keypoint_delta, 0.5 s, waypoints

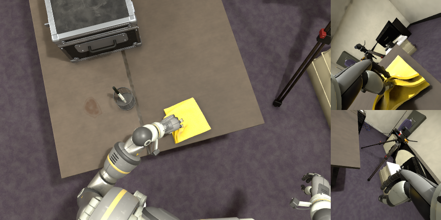R 453 928 -55, 0 100 0, 50 0 87, 11, tips 12 28 105, 20 51 105, 5 51 105, -8 34 55, -18 33 50. L 39 1128 172, 25 94 24, -88 32 -34, 0, tips 16 -33 104, 21 -49 106, 3 -43 103, -8 -36 47, -18 -35 43. Camera 1181, -1 98 21, 100 1 0

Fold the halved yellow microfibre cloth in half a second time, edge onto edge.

R500500500498500496502500504t500500500i500500500m500500500r500500500l500499500 L496521498488494526488494526t501474487i496516493m501509495r500500500l500500500
